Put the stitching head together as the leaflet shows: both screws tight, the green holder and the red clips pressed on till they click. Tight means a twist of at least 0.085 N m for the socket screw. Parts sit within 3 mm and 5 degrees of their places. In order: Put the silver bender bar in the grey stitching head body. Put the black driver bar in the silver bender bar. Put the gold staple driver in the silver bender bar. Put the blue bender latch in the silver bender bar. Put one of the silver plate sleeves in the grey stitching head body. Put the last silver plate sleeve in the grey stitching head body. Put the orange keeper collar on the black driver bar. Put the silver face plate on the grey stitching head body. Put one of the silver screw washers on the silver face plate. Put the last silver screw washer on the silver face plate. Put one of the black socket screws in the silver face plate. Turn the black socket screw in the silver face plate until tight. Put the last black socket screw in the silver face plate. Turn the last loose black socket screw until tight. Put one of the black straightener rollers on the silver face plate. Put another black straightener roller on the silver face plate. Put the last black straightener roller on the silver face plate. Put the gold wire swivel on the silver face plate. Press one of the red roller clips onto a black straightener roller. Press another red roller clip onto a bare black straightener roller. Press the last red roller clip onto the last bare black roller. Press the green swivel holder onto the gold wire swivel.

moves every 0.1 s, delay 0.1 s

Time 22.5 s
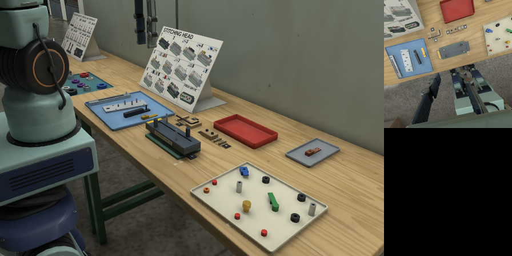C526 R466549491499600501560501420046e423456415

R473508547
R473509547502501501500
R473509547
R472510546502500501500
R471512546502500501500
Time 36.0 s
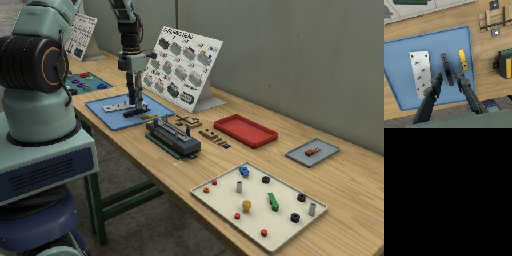C526 R447618542500600500564500423036e437489478

R499515499
R499511499
R499505500501499500500
hold
hold
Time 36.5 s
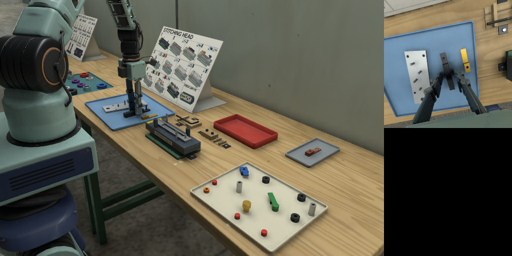C526 R446624542500600500565500424036e437491480

R500500500500500500473
hold
hold
hold
hold
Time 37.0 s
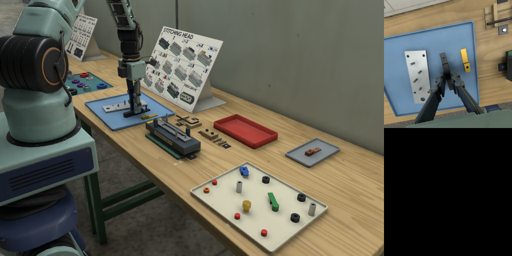C526 R446624542500600500565500424015e437491480

hold
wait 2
R500492500
R501481499500499500500
R505468494500493500500
R510461486500486500500
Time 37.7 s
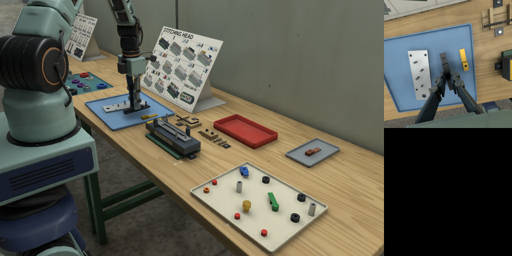C526 R447619541500600500566500425015e437489478

R517464476499479500500
R522473467499475501500
R525483462499471501500
R528489459499468500500
R528494458499467500500
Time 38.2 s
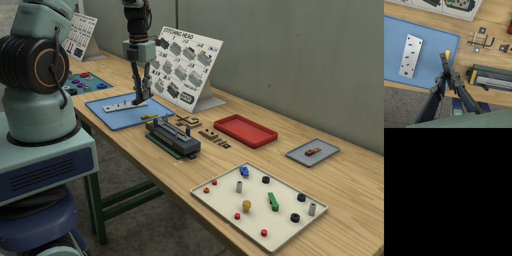C526 R458604525500600500593500462015e443476462

R529496458499466500500
R530498457499465500500
R530499457500466500500
R529499458500468500500
R529499458499471500500
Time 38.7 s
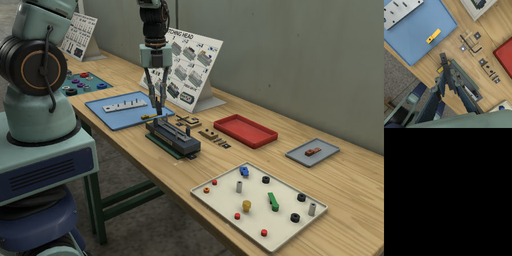C526 R475602500500600501595500532015e454468442

R525499462499476500500
R521501468499481500500
R514505477499487500500
R509509486499492500500
R504512494499496499500
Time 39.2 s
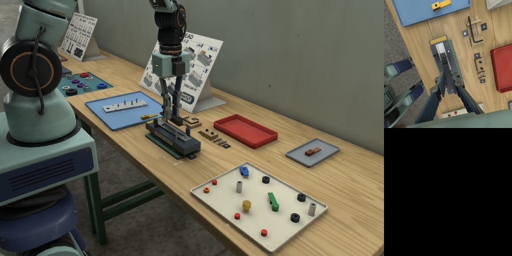C526 R485604485499600500581501559015e457467433

R501514498500498499500
R500512500
R499509500
R500505500
hold
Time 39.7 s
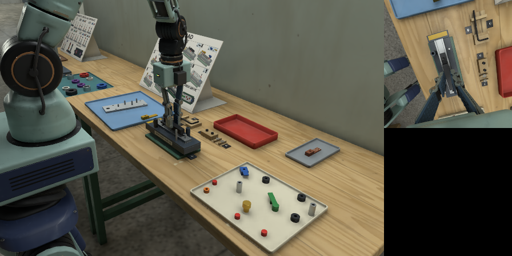C526 R485610484500600500579500561015e461470436

hold
hold
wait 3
R500500500502500502500
R501500500503499503500
R501502499
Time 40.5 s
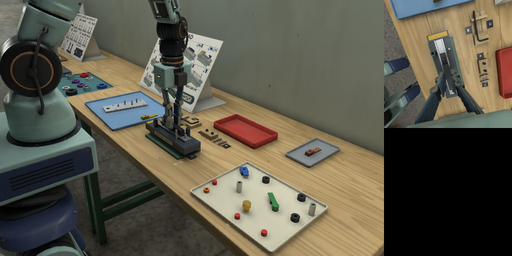C526 R486611484499600501579500562015e462470435

R500503500
R498502500
R498501499
R498501498
R498501498
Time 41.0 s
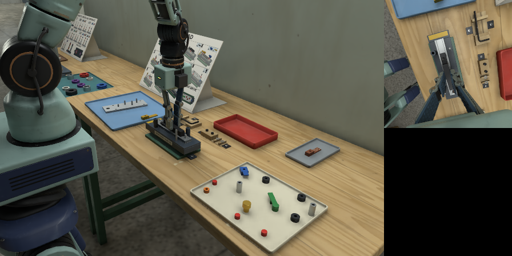C526 R485611484498600502578500562015e463470435

R499500498
R500500498
R501501498
R501501498499500500500
R501502499498500499500
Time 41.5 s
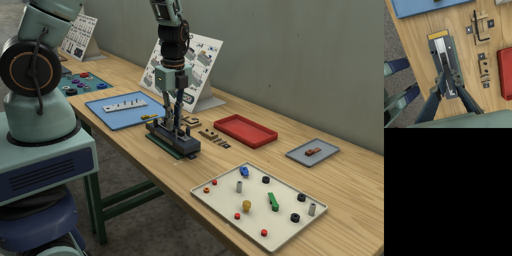C526 R486612483498600503579500562015e464471435

R500502500498500498500
R499503501
R499503501
R499502501
R499501501499500500500
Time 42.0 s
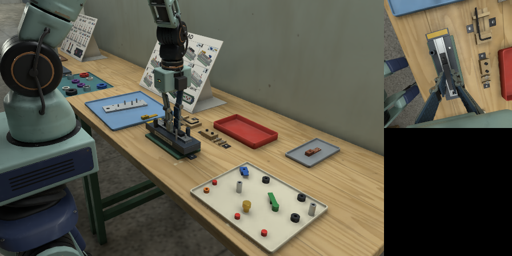C526 R486613483500600501579500562015e463471437

hold
hold
R499501500500500500515
R499501500500500500508
hold
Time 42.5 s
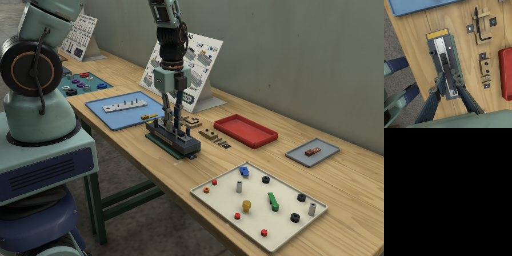C526 R485614484499600500579500562027e463472437

hold
hold
hold
R500492501
R499483503500501500500
R494478511499506499500
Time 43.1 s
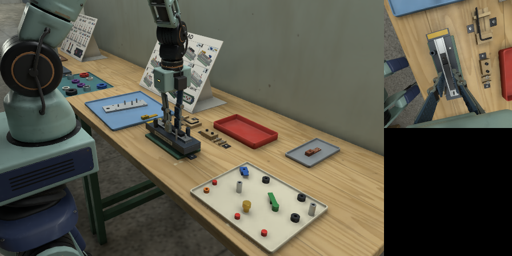C526 R485612484499600500579500562023e463471437

R487479522499514499500
R480487534499523499500
R477496540499530499500
R476500542498534498500
R477501539499535497500
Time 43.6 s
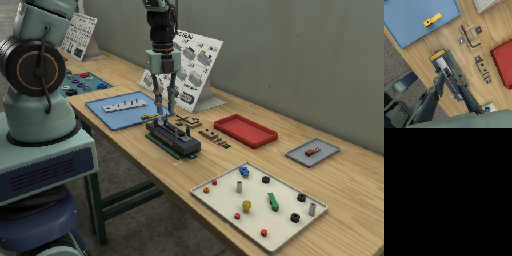C526 R478604497501600499595499533023e454469443

R478501538500536497500
R480501536500535497500
R480503536500535497500
R479506536500535497500
R479514535500533496500
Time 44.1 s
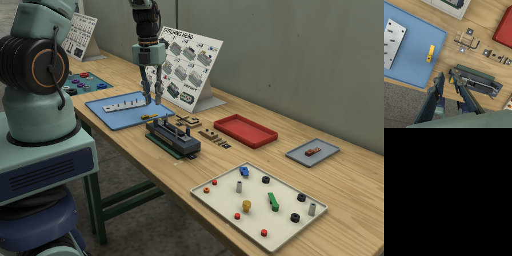C526 R466605518504600494594494466023e445475460

R481522532501529496500
R486526522501523497500
R493525511501515498500
R498518504501508499500
R499511501501503500500
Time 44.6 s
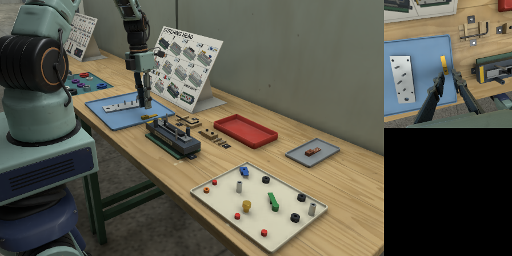C526 R457616532507599491566489426023e438486476

R499505499
hold
hold
hold
hold
R500507501500501500500
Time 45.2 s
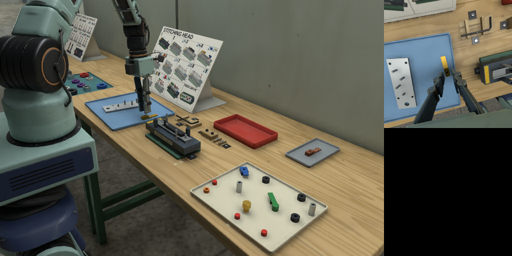C526 R457619532507599492564489424023e438488477

R499513501
R499513501500501500500
R499508501
R500504500
R500501500
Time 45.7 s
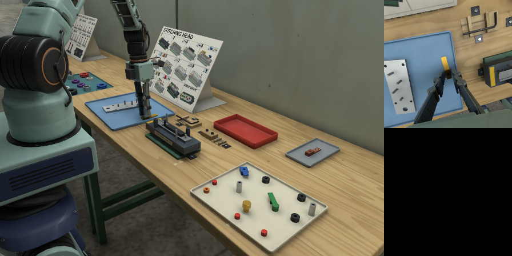C526 R457624532507599492563489423023e438490479

hold
R500500500500500500487
R500500500
hold
hold
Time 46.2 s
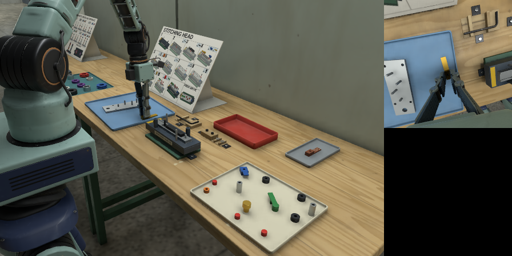C526 R457624532507599492563489423015e438491479

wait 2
R500491501
R500480500500498500500
R503468495500488501500
R506461488500477503500
R511465481500470504500
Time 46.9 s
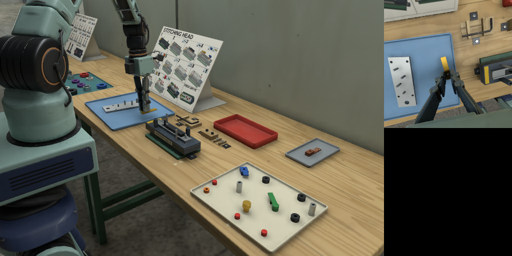C526 R457616532507599492569490429015e438486475

R515475474499468504500
R516484472499467504500
R516489471499466503500
R516495470500466503500
R516498469500466503500
